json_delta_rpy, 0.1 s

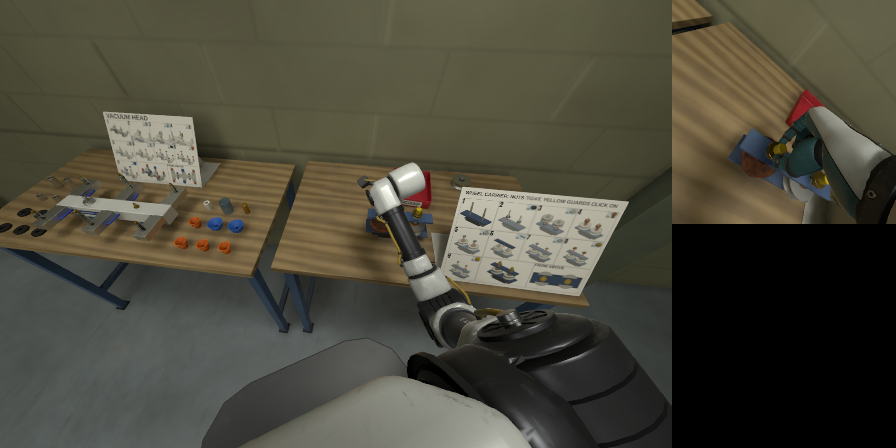R 499 -387 141, 0 0 -100, 88 -47 0, 6, tips 15 31 125, 15 62 126, 7 43 74, -10 40 66, -21 39 59. Base. Head -22 50. Camera 63 -33 692, 60 -24 -77, -37 -93 0

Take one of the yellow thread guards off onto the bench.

{"arm": {"position": {"x": 0.3, "y": -0.1, "z": -0.2}, "grip": 0.00, "thumb": {"thumb_x": 0.9, "thumb_y": 4.7, "thumb_z": -1.5}, "index": {"index_x": 1.0, "index_y": -4.0, "index_z": -1.3}, "middle": {"middle_x": 0.0, "middle_y": 0.0, "middle_z": -1.6}, "ring": {"ring_x": 0.0, "ring_y": 0.0, "ring_z": -2.1}, "little": {"little_x": 0.4, "little_y": 0.0, "little_z": -1.9}}}
